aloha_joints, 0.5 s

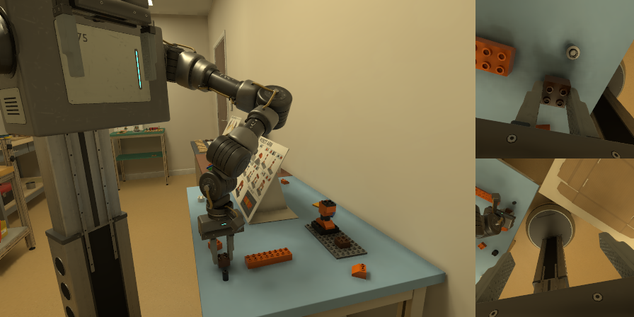R joints 142 21 -109 131 -58 37 -158, 363 -133 486, 0 0 -100, 0 -100 0, 110. L joints 69 11 -115 102 -65 -26 141, 368 96 29, 0 0 -100, -61 -79 0, 31. Torso joints 924. Camera 739 -378 439, -53 81 -23, 84 54 -3
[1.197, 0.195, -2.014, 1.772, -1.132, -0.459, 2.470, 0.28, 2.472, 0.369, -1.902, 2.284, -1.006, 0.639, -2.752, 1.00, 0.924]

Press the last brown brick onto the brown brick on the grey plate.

[1.335, 0.331, -1.973, 1.799, -1.148, -0.325, 2.328, 0.18, 2.472, 0.367, -1.902, 2.281, -1.007, 0.641, -2.754, 1.00, 0.924]
